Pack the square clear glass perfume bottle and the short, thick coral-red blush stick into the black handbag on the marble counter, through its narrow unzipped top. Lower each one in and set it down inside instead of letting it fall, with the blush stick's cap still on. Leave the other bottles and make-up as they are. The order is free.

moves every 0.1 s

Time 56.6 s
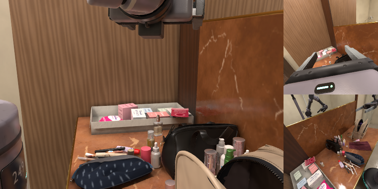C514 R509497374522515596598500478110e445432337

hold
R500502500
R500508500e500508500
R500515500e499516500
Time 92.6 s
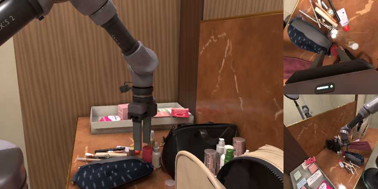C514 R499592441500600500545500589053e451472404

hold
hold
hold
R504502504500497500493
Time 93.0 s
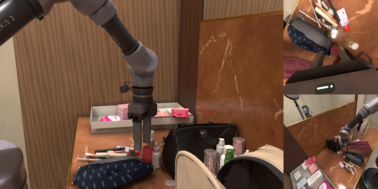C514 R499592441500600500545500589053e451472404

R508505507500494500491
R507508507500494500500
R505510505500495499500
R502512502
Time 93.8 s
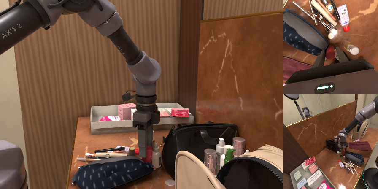C514 R502599444500600500537500593044e455478407

R500501500500500500460
R500500500500500500461
hold
hold
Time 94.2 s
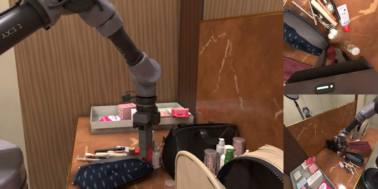C514 R502600444500600500537500593034e455478407

R500499500
R500497500
R500495500
hold
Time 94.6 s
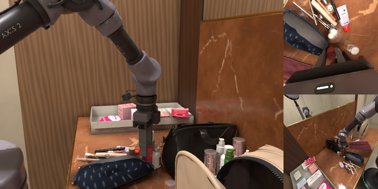C514 R502599444500600500537500593034e455478407

hold
hold
hold
hold
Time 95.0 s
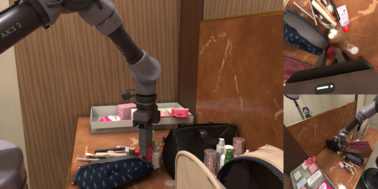C514 R502599444500600500537500593034e455478407

hold
R499500503
R499500506
R499500509
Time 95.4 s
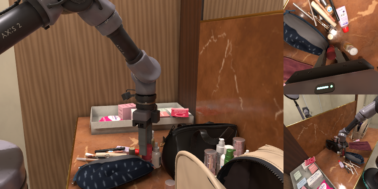C514 R502599445500600500537500593034e455478408

R499500510
R499500508
R499500507
R499500504
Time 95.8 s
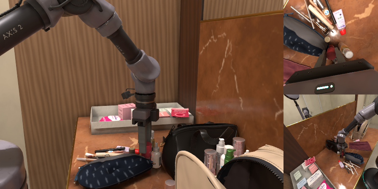C514 R501599449500600500537500593034e454479410

hold
R500500500
hold
hold
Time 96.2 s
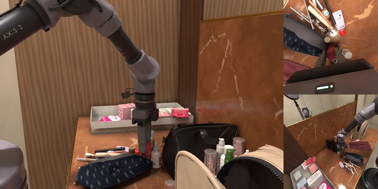C514 R501599449500600500537500593034e454479410

hold
hold
hold
hold
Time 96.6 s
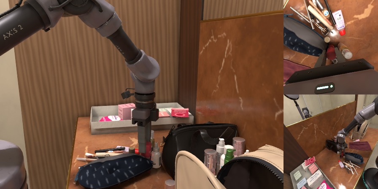C514 R501599449500600500537500593034e454479410

hold
hold
hold
R501499495
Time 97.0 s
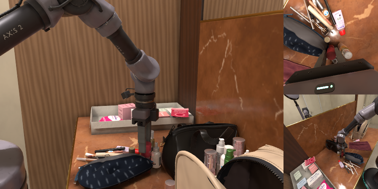C514 R501599449500600500537500593034e454479410

R501498490
R500498488
R498498487
R494498488
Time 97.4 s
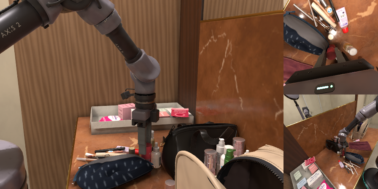C514 R501598444500600501537499593034e454477407

R490499489
R489500491
R490501492
R494500495
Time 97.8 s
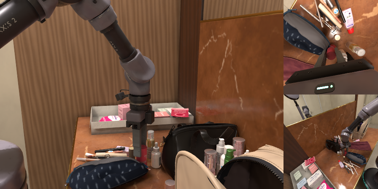C514 R497598440500600501537499593034e452473405

R498500499
R504500504
R509500507
R511500509
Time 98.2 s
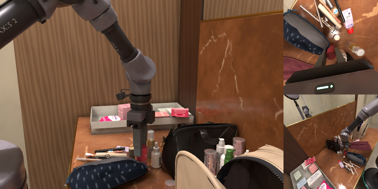C514 R498598441500600500537500593034e453474406

R510500510
R506500507
R502500502
hold
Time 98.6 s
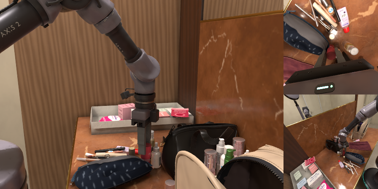C514 R501598444500600500537500593034e454477407

hold
hold
hold
hold
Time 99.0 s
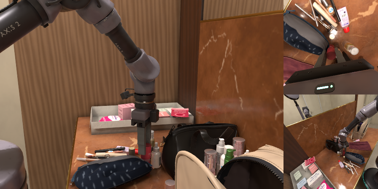C514 R501598444500600500537500593034e454476407

hold
hold
R495500497
R491500494
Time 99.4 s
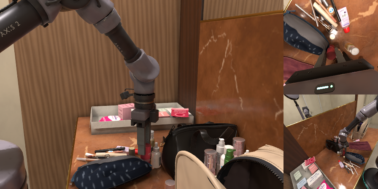C514 R500598443500600500537500593034e454476407

R489500493
R490501493
R495504496
R500507500499500500515
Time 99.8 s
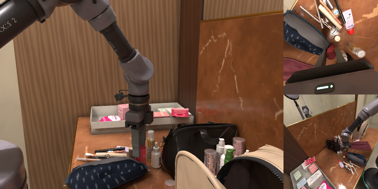C514 R496598441500600501537499593034e452474406

R501505501500500500512
hold
R500500499500500500500
hold
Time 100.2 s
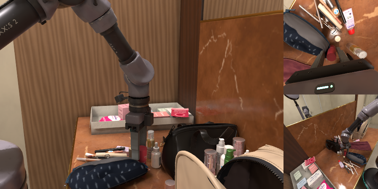C514 R497600441500600500537500593046e453475406

hold
R500499500
R500493500
R500487500500500501500
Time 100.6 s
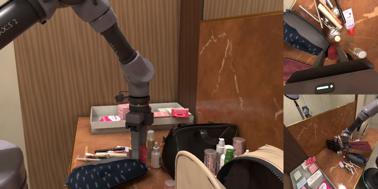C514 R497599441500600500537500593046e452474406

R498483499503499503500
R497482499506498506496
R495485498510497510500
R495490498514497512493
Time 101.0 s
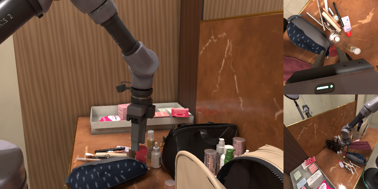C514 R495591440492599509535494594046e452470400

R495492497517497511500
R494493496519498509491
R494495495520500506500
R495497494521502502496
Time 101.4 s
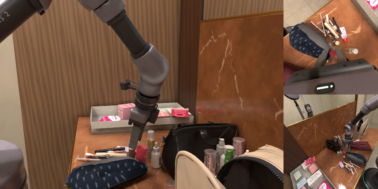C514 R493588439479591535534473590035e457469391

R496499493520505498500
R497501493518507494496
R499504493515509490500
R500507493511511487496
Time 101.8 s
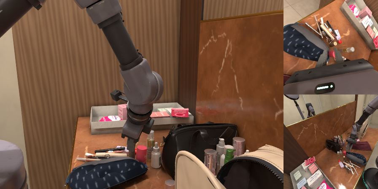C514 R492588436488581558538450578027e457466382

R501510493505512485500
R503512493500513484496
R503513493495513485500
R502513494492512487500
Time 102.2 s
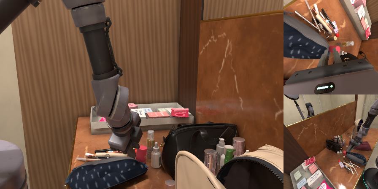C514 R493593433521577560538437568019e455465384

R501508496494508492500
R500503498497503497500
hold
hold
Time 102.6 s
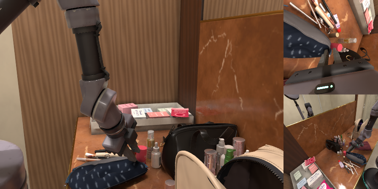C514 R493595432530578554538438569019e454465387

hold
hold
R500507504500500500504
R500514507
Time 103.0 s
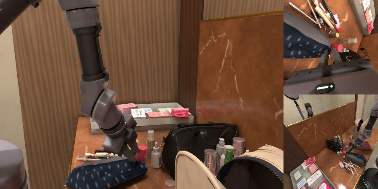C514 R493597433530579554538438569019e455466388

R501517505
R501518501
R500518499
R500518500
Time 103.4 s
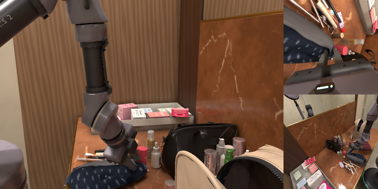C514 R493605434530579554538438569023e460473391

R500514500
R500510500
R500507499
R500505499499500500497
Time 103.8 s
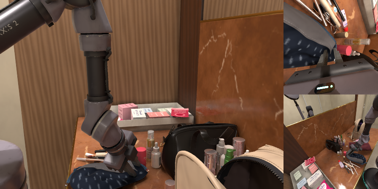C514 R493609434530578555538438568024e463477392

R500505500499500501509
R500504501499500501490
R500503501500500500515
hold
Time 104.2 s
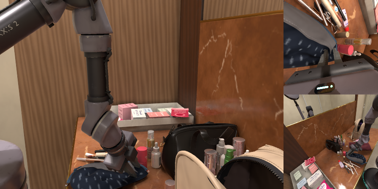C514 R493610434530579554538438569013e463477393

R500502501500500500510
hold
R500500500
hold
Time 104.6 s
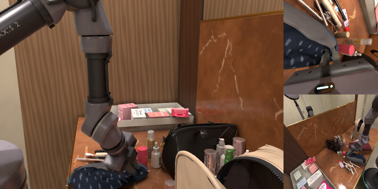C514 R493610434530579554538438569013e463477393

hold
hold
hold
hold
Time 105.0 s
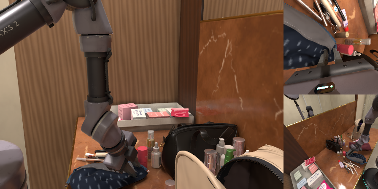C514 R493610434530578554538438569022e463477393

hold
hold
hold
R500504502492500505500
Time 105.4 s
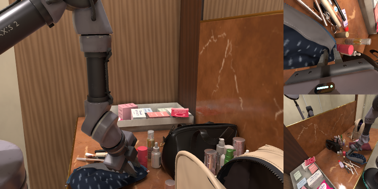C514 R493610434530578554538438569022e463477393

R500506503485500509506
R499506504484499510500
R500505503485500509512
R503504502489500505500
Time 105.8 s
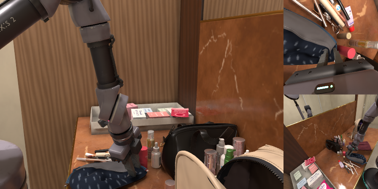C514 R493611435518592536545460580023e457473397

R503503502493500503517
R502502503495500503500
R503502503496500502500
R502504501497500501500
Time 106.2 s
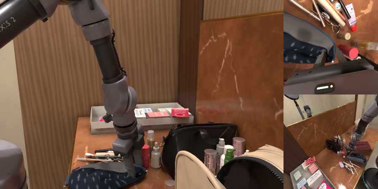C514 R494611436515595529546468583039e456473400

hold
R502503501
hold
hold
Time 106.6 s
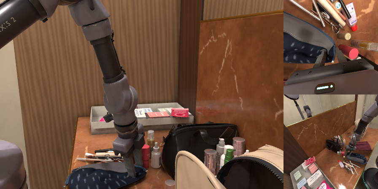C514 R494611436515595527546470583039e456473400

hold
hold
hold
hold
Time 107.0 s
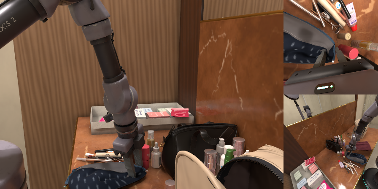C514 R494611436515595527546470583039e456473400

hold
R501500498
R499497496
R499492496
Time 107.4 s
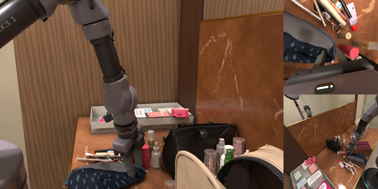C514 R494610435514595527546470583039e456473399

R499486497
R499479498
R499474499500501500504
R500473502498502502500
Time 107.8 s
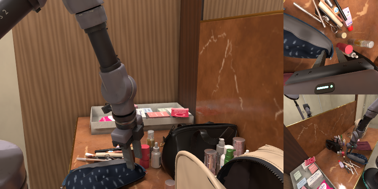C514 R493601434515595527546469583040e451466396

R501475505496504504500
R504479509494507505500
R507482513492508506500
R510488517491508506500
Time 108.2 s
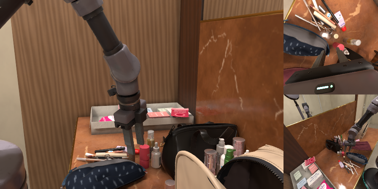C514 R495591438510598518556479580044e446463397

R511494519491509506500
R510502519491509506500
R509508517493508505500
R505506511496505503500
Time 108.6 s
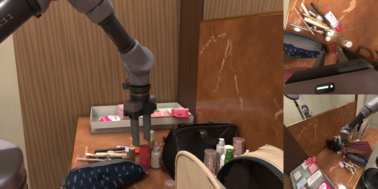C514 R499591445503600505566494575044e450471405

R501502504
hold
hold
hold
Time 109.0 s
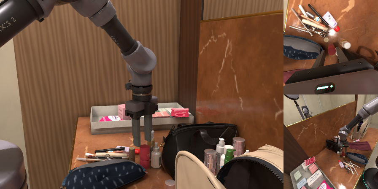C514 R500592447502600503568497573044e451473406

hold
hold
hold
hold
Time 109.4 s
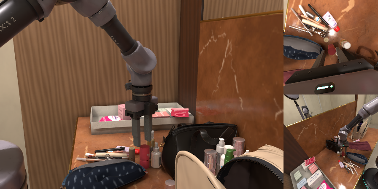C514 R499592447502600503568497573044e451473406

R501505501498500501503
R502511502497499502500
R502515503
R501516501
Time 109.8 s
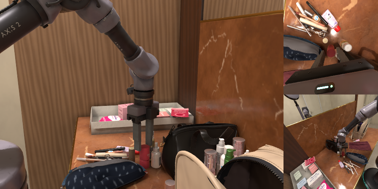C514 R500597448500600500568500574047e453477408

R500513500500500499497
R500511500500500500460
R500506500500500500460
R500502500501500500460
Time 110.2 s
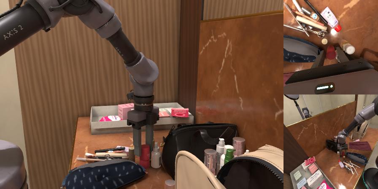C514 R500601448500600500568500574036e454479410

R500500500
R500500500500501500490
R500500500500500500490
R500500500500500500490
